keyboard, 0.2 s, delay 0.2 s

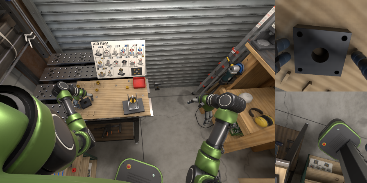R 351 678 310, 0 100 0, 47 0 -88, 126, tips 0 -75 146, 12 74 147, -12 74 147. L -390 828 455, 0 100 0, 84 1 54, 90, tips 0 54 146, 12 -53 147, -12 -53 147. Base. Camera 859, 0 83 56, 100 0 0

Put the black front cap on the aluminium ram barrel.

L> x11 thumb 0 -2 0 index 0 2 0 middle 0 2 0
